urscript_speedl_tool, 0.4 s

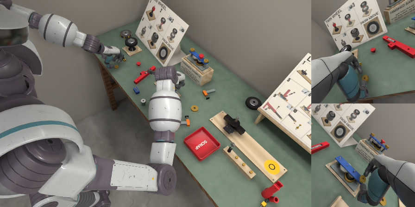R 105 945 801, 1 100 -2, 65 1 76, 15, tips 24 33 133, 26 83 135, 9 54 93. L -260 983 1048, 0 100 -1, -65 -1 -76, 14, tips 24 -34 134, 26 -82 135, 9 -55 93. Base. Camera 1855, 0 80 60, 100 0 0

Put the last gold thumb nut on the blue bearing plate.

speedl(in_tool([-0.001, 0.003, 0.001, 0.00, 0.00, -0.71]), a=5) # right
rq_move(223) # right
set_thumb([0.000, 0.000, 0.000]) # right
set_index([0.000, 0.000, 0.000]) # right
set_middle([0.000, 0.000, 0.000]) # right
speedl(in_tool([0.000, 0.000, 0.000, 0.00, 0.00, 0.00]), a=5) # left
rq_move(226) # left
set_thumb([0.000, 0.000, 0.000]) # left
set_index([0.000, 0.000, 0.000]) # left
set_middle([0.000, 0.000, 0.000]) # left
set_base([0.000, 0.000, 0.000])
